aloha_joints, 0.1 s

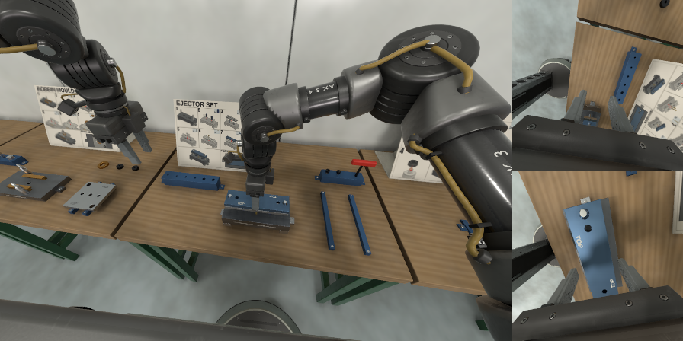R joints 111 -5 -107 98 -68 18 -73, 450 31 138, 0 0 -100, 100 -5 0, 72. L joints 142 43 -129 115 -76 33 60, 453 345 284, 0 0 -100, 100 -6 0, 40. Torso joints 733. Base. Camera 131 7 581, 69 6 -72, 9 -100 0
[2.485, 0.755, -2.243, 2.009, -1.324, 0.577, 1.047, 0.36, 1.933, -0.089, -1.871, 1.717, -1.189, 0.310, -1.279, 0.65, 0.733, 0.000, 0.000, 0.000]

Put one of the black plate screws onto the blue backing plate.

[2.486, 0.754, -2.243, 2.009, -1.324, 0.577, 1.048, 0.36, 1.973, -0.071, -1.879, 1.722, -1.177, 0.347, -1.290, 0.68, 0.734, 0.000, 0.000, 0.000]
